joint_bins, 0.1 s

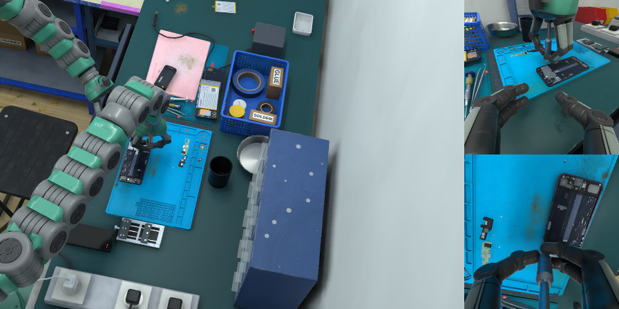R joints 13 28 -29 -1 6 33 -124, 674 162 40, -1 -1 -100, -98 18 0, 1, tips 0 -10 129, 12 6 130, -12 9 131. L joints 17 15 30 26 21 14 -43, 611 279 51, 47 -72 -52, -84 -54 0, 40, tips 0 29 145, 12 -28 146, -12 -28 147. Camera 455 -762 1531, 26 48 -84, 95 -29 13

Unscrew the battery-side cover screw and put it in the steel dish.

129 129 127 127 125 129 98 0 128 128 128 128 128 128 128 128 128 128 128 128 128 128 128 128 81 128 128 128 128 128 128 128 128 128
